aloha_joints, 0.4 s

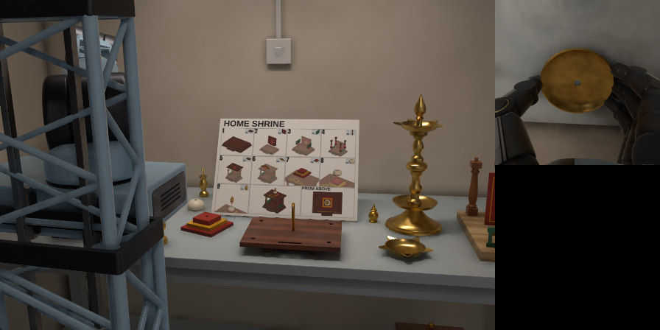R joints -29 76 18 44 -19 62 -53, 807 533 23, 0 0 -100, -10 100 0, 108, tips 0 -67 176, 30 57 178, 0 64 178, -30 57 178. Torso joints 555. Camera -702 -481 521, 93 26 -25, 26 -96 -2
[-0.507, 1.321, 0.311, 0.771, -0.336, 1.085, -0.923, 0.71, 0.000, -0.067, 0.176, 0.030, 0.057, 0.178, 0.000, 0.064, 0.178, -0.030, 0.057, 0.178, 0.555]

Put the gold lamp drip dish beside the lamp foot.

[-0.508, 1.317, 0.311, 0.768, -0.335, 1.091, -0.923, 0.61, 0.000, -0.039, 0.175, 0.030, 0.041, 0.177, 0.000, 0.052, 0.178, -0.030, 0.041, 0.177, 0.555]
